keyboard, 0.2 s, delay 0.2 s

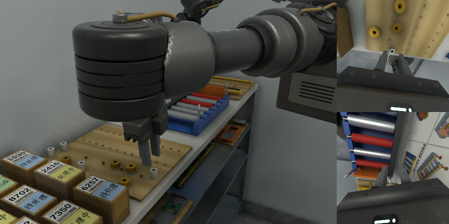R 69 310 1092, 0 100 0, -99 0 12, 30. L -41 355 591, 7 99 12, 48 -14 86, 30. Camera 1247, 0 38 92, 100 0 0

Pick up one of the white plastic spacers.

R> d11 r8 w20 q6 L> d2 f18 s1
